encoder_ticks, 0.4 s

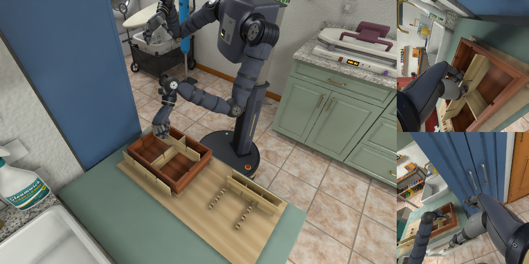R joints 41 36 -20 133 -115 81 -95, 449 -58 405, -8 84 -54, 99 1 -13, 96, tips 15 -12 123, 21 106 124, 4 106 125, -13 107 122, -28 104 102. L joints 19 12 -13 103 -19 -99 16, 529 309 112, -20 37 -91, -94 -34 6, 0, tips 18 -43 123, 21 -59 124, 4 -56 122, -10 -40 66, -21 -39 60. Torso joints 790. Base. Camera 630 998 809, -25 -67 -70, -94 33 1
2515,2454,1824,3561,743,2972,972,96,15,-12,123,21,106,124,4,106,125,-13,107,122,-28,104,102,2265,2190,1901,3221,1827,926,2225,0,18,-43,123,21,-59,124,4,-56,122,-10,-40,66,-21,-39,60,790,0,0,2048

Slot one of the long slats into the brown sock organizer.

2515,2454,1824,3561,742,2972,972,96,15,-12,123,21,106,124,4,106,125,-13,107,122,-28,104,102,2244,2188,1898,3193,1822,970,2247,0,19,-62,114,21,-47,120,5,-48,118,-10,-40,67,-21,-39,60,790,0,0,2048
